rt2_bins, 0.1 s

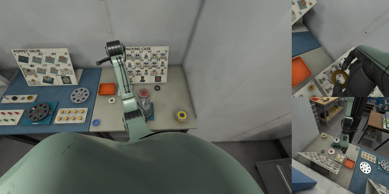R 484 539 279, 7 -2 -100, 57 82 2, 28, tips 22 24 129, 23 88 131, 8 54 76, -13 52 68. Base. Head 34 58. Camera 87 39 878, 44 30 -85, 56 -83 0

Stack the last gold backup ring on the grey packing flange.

0 123 108 123 128 127 132 228 128 128 128 128 128 128 128 128 128 128 128 128 128 128 128 128 128
